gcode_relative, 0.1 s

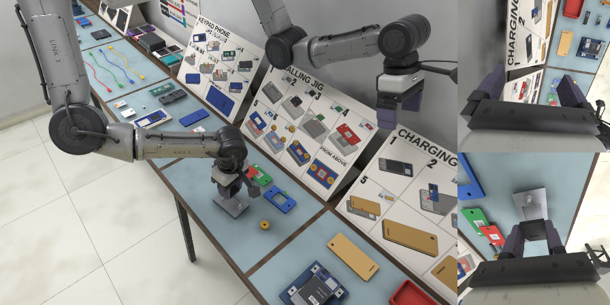R 400 -53 85, 0 0 -100, 14 -99 0, 39. L 617 273 329, 38 0 -93, 0 -100 0, 94. Base. Camera 778 -357 747, -54 43 -73, 62 79 0

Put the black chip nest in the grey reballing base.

T1 G91 G1 X0.0 Y0.0 Z-2.1 A0.0 B0.0 C0.0 S34.5
